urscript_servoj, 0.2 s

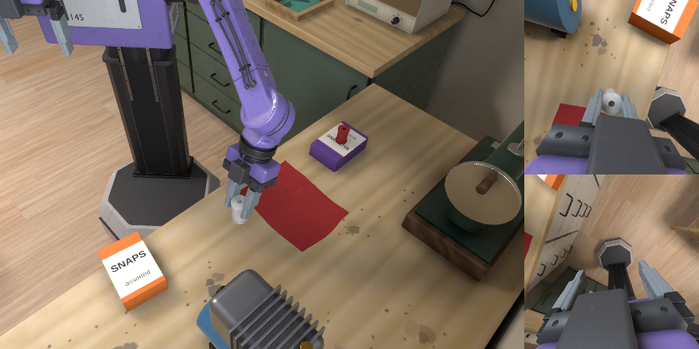R joints 148 14 62 92 113 102 -152, 419 -12 322, 0 0 -100, 0 -100 0, 94. L joints 131 4 -24 80 60 -59 -71, 611 374 102, 26 -22 -94, -64 -76 0, 33. Torso joints 749. Camera 1099 400 763, -66 2 -75, -2 100 4
servoj([2.5752, 0.2529, 1.0769, 1.6066, 1.9771, 1.7764, -2.6481]) # right
rq_move(0) # right
servoj([2.2857, 0.0733, -0.4241, 1.4012, 1.0440, -1.0223, -1.2374]) # left
rq_move(167) # left
set_torso([0.749])

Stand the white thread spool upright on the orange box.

servoj([2.5750, 0.2539, 1.0770, 1.6078, 1.9774, 1.7750, -2.6471]) # right
servoj([2.2484, -0.0274, -0.3882, 1.3417, 1.0798, -1.0299, -1.1296]) # left
rq_move(194) # left
